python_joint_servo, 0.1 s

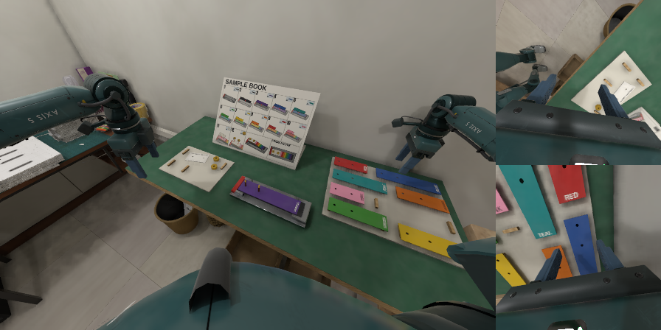R joints 69 68 -63 51 -100 92 -74, 454 -625 965, 0 1 -100, 82 -58 -1, 66. L joints 94 43 -90 88 -87 92 -53, 515 224 1032, 0 0 -100, 99 -14 0, 80. Torso joints 432. Base. Camera 111 -13 1365, 72 -11 -68, -16 -99 0
right.servo_j([1.212, 1.188, -1.097, 0.887, -1.751, 1.600, -1.287])
right.gripper.move(0.066)
left.servo_j([1.646, 0.746, -1.579, 1.540, -1.516, 1.610, -0.919])
left.gripper.move(0.080)
torso.move(0.432)
base.move(0.000, 0.000, 0.000)

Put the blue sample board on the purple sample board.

right.servo_j([1.193, 1.165, -1.102, 0.824, -1.755, 1.560, -1.328])
